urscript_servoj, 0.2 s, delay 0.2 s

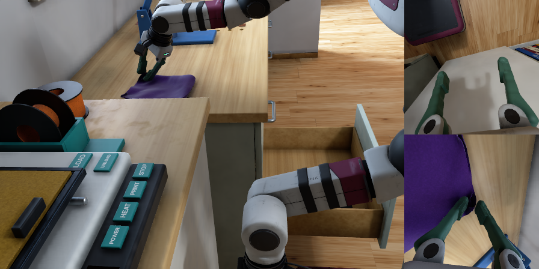R joints 44 21 40 14 -56 124, 632 -396 791, 49 -13 -86, 68 -56 47, 16. L joints -7 -10 79 -11 -73 0, 284 212 592, 0 0 -100, 0 100 0, 100. Torso joints 741. Camera 276 648 1239, 17 -83 -53, -99 -14 -9
servoj([0.7663, 0.3671, 0.7040, 0.2379, -0.9696, 2.1663]) # right
rq_move(213) # right
servoj([-0.1139, -0.1824, 1.3843, -0.1878, -1.2784, 0.0011]) # left
rq_move(0) # left
set_torso([0.741])

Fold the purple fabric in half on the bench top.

servoj([0.7898, 0.3896, 0.7526, 0.2612, -1.0674, 2.1292]) # right
rq_move(199) # right
